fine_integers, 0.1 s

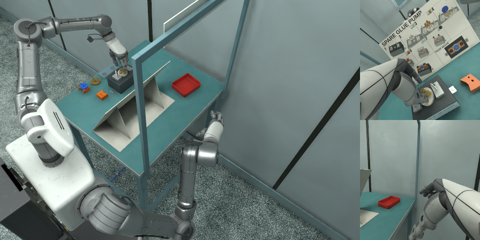R 644 -168 165, 34 63 -70, 89 2 45, 104, tips 9 -10 133, 25 112 135, 7 113 135, -11 113 131. L 613 408 137, 0 0 -100, -12 99 0, 19, tips 14 -26 136, 17 -78 137, 6 -46 88, -11 -44 71. Base. Camera -19 -591 1220, 45 39 -80, 70 -71 5
64444,-16768,16461,-17640,-21242,-11378,10370,876,-1000,13306,2488,11228,13491,650,11271,13533,-1137,11311,13134,61329,40769,13692,-1861,31332,-47,1923,1445,-2637,13560,1666,-7793,13729,628,-4568,8760,-1072,-4375,7087,0,0,0

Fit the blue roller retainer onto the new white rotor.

64462,-16758,16449,-17640,-21240,-11376,10370,877,-993,13308,2491,11221,13493,655,11266,13535,-1140,11305,13136,61359,40774,13675,-1863,31336,-41,8866,845,863,13360,2266,-10993,13529,428,-10468,13560,-1073,-4369,7036,1,-2,2
